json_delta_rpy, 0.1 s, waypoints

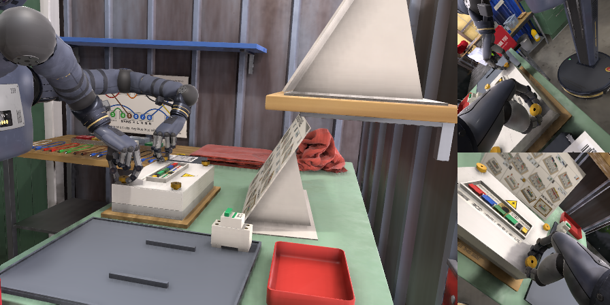R 434 -16 922, 0 0 -100, 100 -3 0, 19, tips 15 30 124, 23 64 125, 6 62 125, -10 40 59, -21 39 54. L 468 257 922, -1 1 -100, 37 93 0, 19, tips 14 -29 124, 24 -63 125, 6 -63 125, -10 -40 60, -21 -39 54. Base. Camera 774 -968 1192, -8 98 -19, 99 9 5

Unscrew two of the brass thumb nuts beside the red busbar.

{"right": {"position": {"x": -2.0, "y": -0.2, "z": 0.0}, "rotation": {"roll": 0.2, "pitch": 0.1, "yaw": 53.6}, "grip": 0.04, "thumb": {"thumb_x": 1.0, "thumb_y": 14.1, "thumb_z": -4.0}, "index": {"index_x": -0.7, "index_y": -8.7, "index_z": -2.8}, "middle": {"middle_x": -0.3, "middle_y": -6.6, "middle_z": -2.8}, "ring": {"ring_x": 0.0, "ring_y": 1.0, "ring_z": -2.0}, "little": {"little_x": 0.1, "little_y": 0.9, "little_z": -1.2}}, "left": {"position": {"x": -0.4, "y": 1.2, "z": 0.3}, "rotation": {"roll": -0.3, "pitch": -0.4, "yaw": 53.8}, "grip": 0.05, "thumb": {"thumb_x": 3.0, "thumb_y": -14.0, "thumb_z": -4.0}, "index": {"index_x": -1.0, "index_y": 7.0, "index_z": -2.0}, "middle": {"middle_x": -0.1, "middle_y": 7.0, "middle_z": -2.9}, "ring": {"ring_x": 0.0, "ring_y": -1.0, "ring_z": -3.0}, "little": {"little_x": 0.0, "little_y": -1.0, "little_z": -2.0}}}
